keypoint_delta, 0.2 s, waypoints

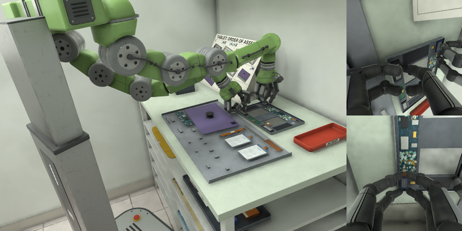R 365 508 1070, 0 100 3, -93 1 -37, 7, tips 19 -11 146, 18 11 146, -18 11 147, -18 -11 146. L 254 522 1027, 53 85 -1, 83 -52 19, 0, tips 0 0 147, 18 -11 108, -18 -11 108, -18 11 109. Base. Camera 540, -6 45 89, 99 12 0

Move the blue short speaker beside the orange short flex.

R499501503502500506494500503t500500500i500500500m500500500r500499501 L500516501494505499494504499t503493499i500500500m500500500r500500500 B500500500
